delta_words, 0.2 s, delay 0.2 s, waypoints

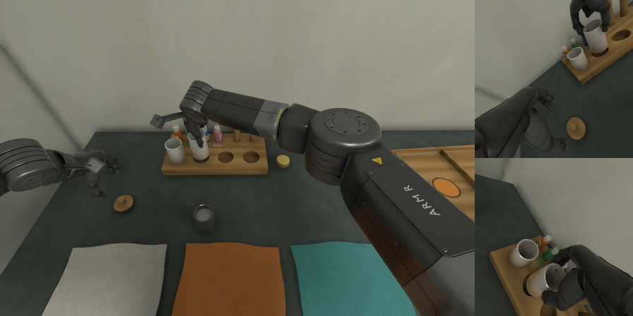R -130 468 512, 7 100 4, -44 0 90, 48, tips 15 14 124, 24 77 126, 6 77 125, -10 43 56, -22 41 51. L -351 477 343, 0 100 0, 1 0 -100, 68, tips 15 -6 124, 24 -88 125, 6 -88 125, -10 -40 66, -21 -39 59. Base. Head 3 46. Camera 593, 0 74 67, 100 0 0

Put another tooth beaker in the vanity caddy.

R left 3 down 7 near 2 tipright 1 close 14t501527494i498486498m500487497r500500500l501500501 L right 0 tipaway 0 open 1t500500500i501500500m500500500r500500500l500500500 B500500500
